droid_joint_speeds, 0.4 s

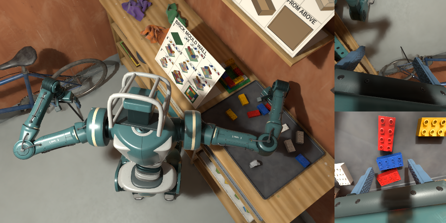R joints 68 108 -67 91 97 -92 40, 264 -629 55, 1 0 -100, 83 56 1, 78. L joints 90 115 -62 135 110 -109 23, 200 424 117, 0 0 -100, 0 100 0, 110. Torso joints 256. Base. Camera -377 -117 1320, 42 2 -91, 4 -100 0

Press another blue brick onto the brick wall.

[-0.05, 0.01, -0.17, 0.03, 0.01, 0.22, 0.00, 0.29, 0.00, 0.00, 0.00, 0.00, 0.00, 0.00, 0.00, 0.00, 0.000, 0.000, 0.000, 0.000]
